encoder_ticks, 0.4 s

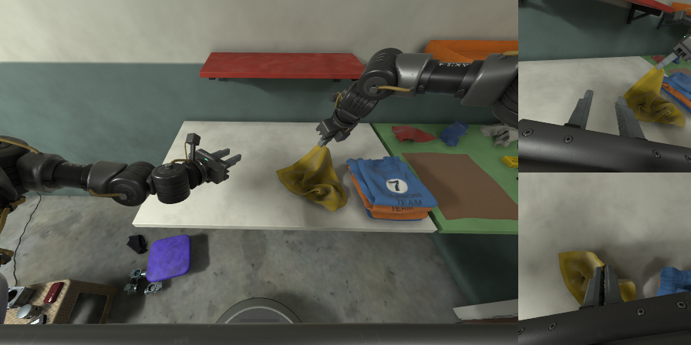R joints 108 31 -113 90 -59 3 -53, 649 -231 963, 32 14 -94, 40 -92 0, 4. L joints 84 43 -112 131 13 -53 -100, 552 85 994, 78 -55 -31, -57 -82 0, 36. Torso joints 699. Base. Head 0 49. Camera 129 0 1393, 66 0 -75, 0 -100 0
3274,2405,758,3070,1371,2086,1441,4,3001,2534,776,3536,2201,1445,915,36,699,0,0,2048,2047,2601

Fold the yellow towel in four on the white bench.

3306,2430,785,3142,1365,2036,1504,1,3000,2534,776,3537,2202,1444,913,36,699,0,0,2048,2047,2601
